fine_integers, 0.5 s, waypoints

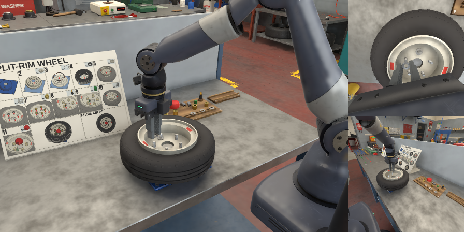R 440 295 115, 0 0 -100, 35 -94 0, 21. Base. Camera -202 661 573, 73 -49 -48, -55 -83 2
43972,29518,11508,30869,5619,57,2070,0,0,0

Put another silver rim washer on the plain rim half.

44145,29668,9638,30871,5619,57,0,-1,-2,0
